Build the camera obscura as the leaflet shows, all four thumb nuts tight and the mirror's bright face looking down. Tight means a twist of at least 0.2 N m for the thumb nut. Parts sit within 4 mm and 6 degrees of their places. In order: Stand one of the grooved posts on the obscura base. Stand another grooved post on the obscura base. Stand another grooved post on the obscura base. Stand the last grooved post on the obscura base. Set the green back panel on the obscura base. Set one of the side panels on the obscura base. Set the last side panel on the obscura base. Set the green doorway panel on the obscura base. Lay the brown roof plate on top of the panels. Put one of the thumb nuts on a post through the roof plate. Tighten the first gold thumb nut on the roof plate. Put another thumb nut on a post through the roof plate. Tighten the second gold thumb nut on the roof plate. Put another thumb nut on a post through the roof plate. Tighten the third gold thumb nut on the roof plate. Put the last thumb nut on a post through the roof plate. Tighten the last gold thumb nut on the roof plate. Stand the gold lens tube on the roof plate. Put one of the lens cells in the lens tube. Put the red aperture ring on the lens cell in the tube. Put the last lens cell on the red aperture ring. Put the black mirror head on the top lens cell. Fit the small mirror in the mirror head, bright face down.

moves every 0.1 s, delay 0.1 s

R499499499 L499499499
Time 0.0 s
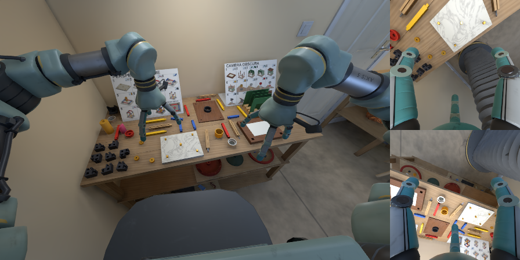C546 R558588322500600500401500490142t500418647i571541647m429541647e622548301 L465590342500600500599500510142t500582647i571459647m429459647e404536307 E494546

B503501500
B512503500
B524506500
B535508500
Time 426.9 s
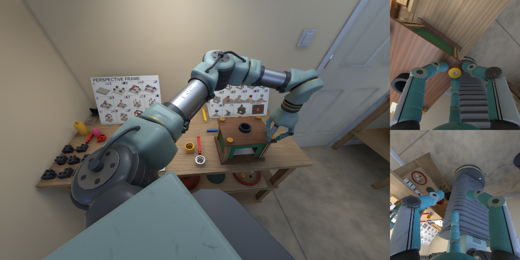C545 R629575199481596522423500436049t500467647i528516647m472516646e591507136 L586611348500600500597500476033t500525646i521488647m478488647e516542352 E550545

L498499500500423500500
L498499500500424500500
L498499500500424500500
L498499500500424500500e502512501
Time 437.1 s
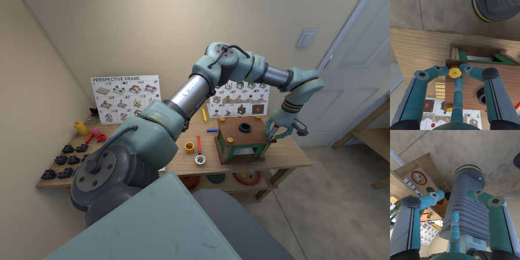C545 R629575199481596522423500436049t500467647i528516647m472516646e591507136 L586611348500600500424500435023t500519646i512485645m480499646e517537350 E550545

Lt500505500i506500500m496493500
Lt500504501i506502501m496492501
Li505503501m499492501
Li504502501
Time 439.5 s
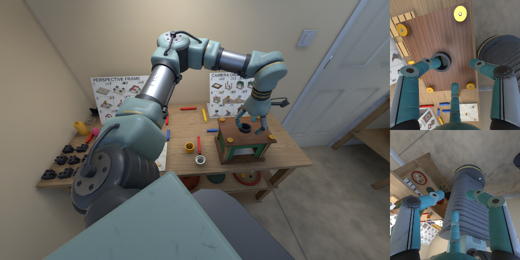C545 R629575199481596522423500436049t500467647i528516647m472516646e591507136 L559599352511599508545503411064t500540646i534480647m465480647e484533362 E550545

L473502509496459495500
L473502509496459495500
L473502509496459495500
L473502509496459495500
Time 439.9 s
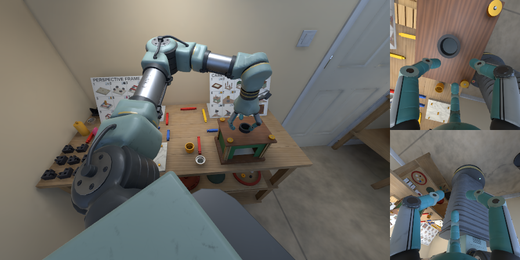C545 R629575199481596522423500436049t500467647i528516647m472516646e591507136 L550600356512599510580496440064t500540646i534480647m465480647e474536364 E550545

L472503508495459495500
L472504508495459495500
L472505507495459496500
L472506507495459496500
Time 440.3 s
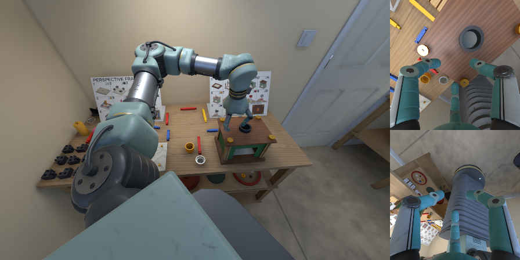C545 R629575199481596522423500436049t500467647i528516647m472516646e591507136 L542601358513599511598489483064t500540646i534480647m465480647e465540365 E550545

L471506506494459496500
L471506505494459496500
L470507505494459497500
L470508504494459498500
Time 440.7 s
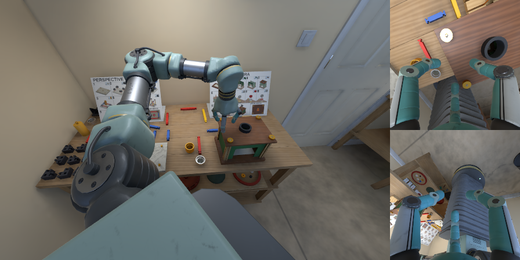C545 R629575199481596522423500436049t500467647i528516647m472516646e591507136 L534603360513599511596485523064t500540646i534480647m465480647e456544364 E550545

L469510503494459498500
L469512502494460498500
L468513502494460499500
L468514501494459499500
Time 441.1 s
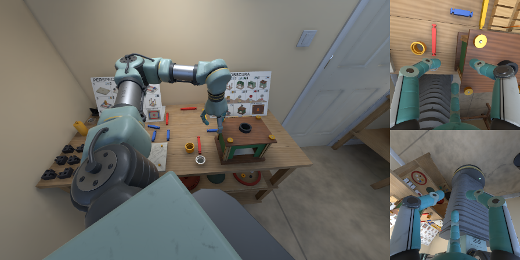C545 R630575199481596522423500436049t500467647i528516647m472516646e592507136 L524606362511599509571486569064t500540646i534480647m465480647e447549363 E550545

L469515501494459500500
L468516500494459500500
L468517500494459501500
L467519499495459501500
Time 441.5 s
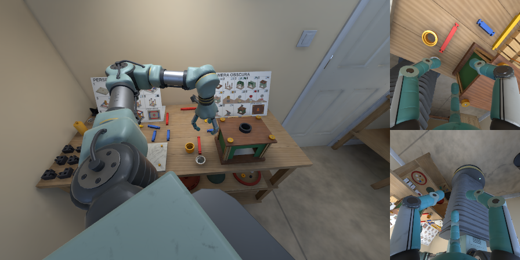C545 R630575199481596522423500436049t500467647i528516647m472516646e592507136 L514611362508599507533491594064t500540646i534480647m465480647e439553361 E550545

L468522499495459501500
L468525499496459502500
L469529498496459502500
L471536497496460503500
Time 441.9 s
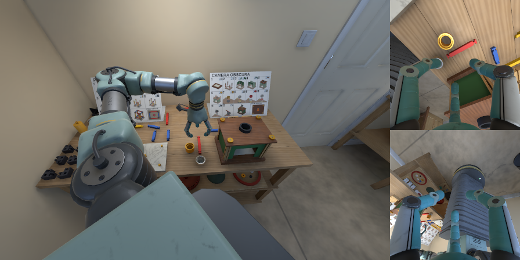C545 R630575199481596522423500436049t500467647i528516647m472516646e592507136 L503619362504600504488497599064t500540646i534480647m465480647e430557358 E550545

L474542496496463503500
L481540496497472502500
L489533496499482501500
L495521497
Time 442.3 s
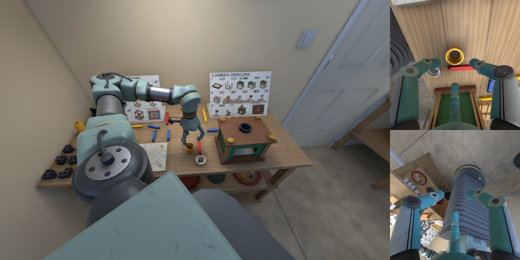C545 R630575199481596522423500436049t500467647i528516647m472516646e592507136 L495631361500600500449500586064t500540646i534480647m465480647e426560355 E550545

L498511498e503500502
L499504499500499500500e503498502
hold
hold
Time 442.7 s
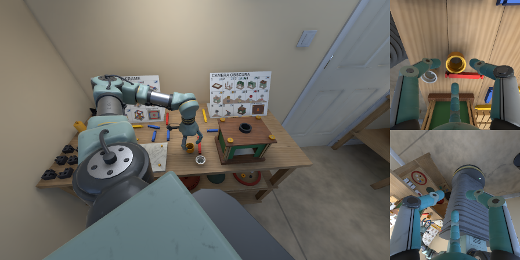C545 R630575199481596522423500436049t500467647i528516647m472516646e592507136 L494637361500600500442500582064t500540646i534480647m465480647e426561355 E550545

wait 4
L500499499
hold
hold
hold
L500507501
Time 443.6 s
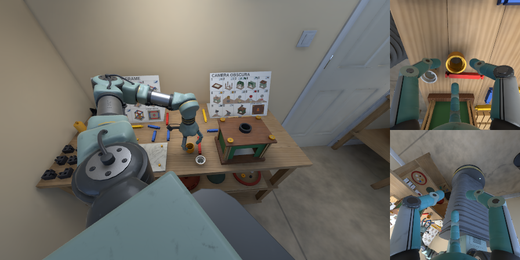C545 R630576199481596522423500436049t500467647i528516647m472516646e592507136 L494637361500600500442500582064t500540646i534480647m465480647e426560355 E550545

L500514502
L500521501
L500522500
L500519499
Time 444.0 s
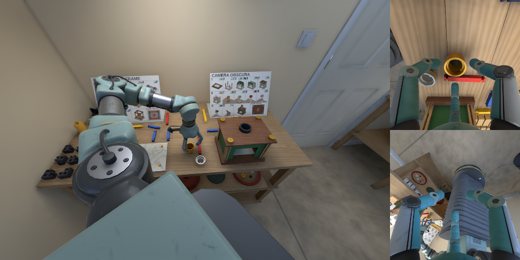C545 R630576199481596522423500436049t500467647i528516647m472516646e592507136 L494642361500600500442500582064t500540646i534480647m465480647e427561356 E550545

L500515500
L500509499
L499505499
hold
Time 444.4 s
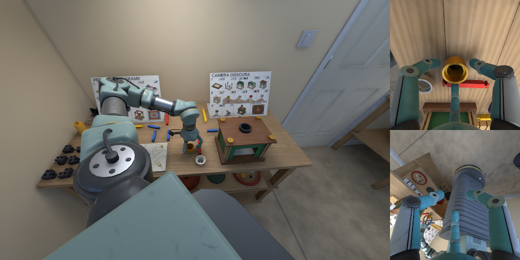C545 R630576199481596522423500436049t500467647i528516647m472516646e592507136 L494647361500600500442500582064t500540646i534480647m465480647e429563357 E550545

hold
hold
Lt500495500i496503500m505503500
hold
Li496503500
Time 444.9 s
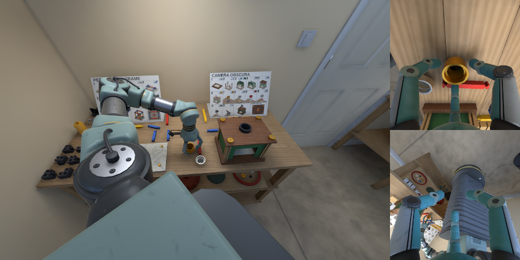C545 R630575199481596522423500436049t500467647i528516647m472516646e592507136 L494648361500600500442500582060t500538646i533481647m467481647e429563357 E550545

Lt500496500i496502500m505503500
Lt500496500i496502500m505503500
Lt500496500i496502500
Lt500496500i496502500m505503500
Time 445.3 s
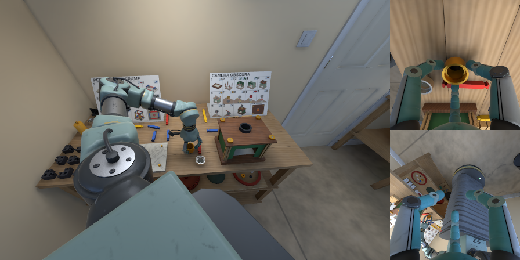C545 R630576199481596522423500436049t500467647i528516647m472516646e592507136 L494648361500600500442500582049t500533646i529484647m472484647e429563357 E550545

Lt500501500i496502500m505503500
L500497499t500497499i496502498m504502498
L500494499t500492497i490506496m510506495
L500488500t500486496i484509494m515509493
L500481500i484509493m516509493
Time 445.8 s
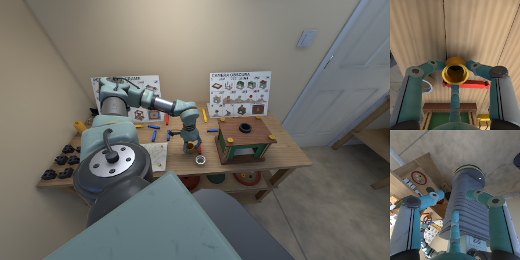C545 R630576199481596522423500436049t500467647i528516647m472516646e592507136 L494647361500600500442500582044t500532646i526485646m475486646e429563357 E550545

L500476499t500487496
L500473499
L500477499
L499485499
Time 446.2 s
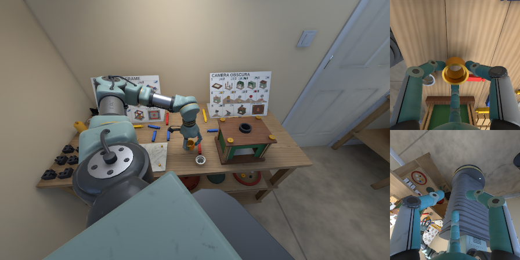C545 R630575199481596522423500436049t500467647i528516647m472516646e592507136 L494640361500600500442500582043t500531646i526485646m476486646e427561356 E550545

hold
hold
hold
L504489500
L509478501
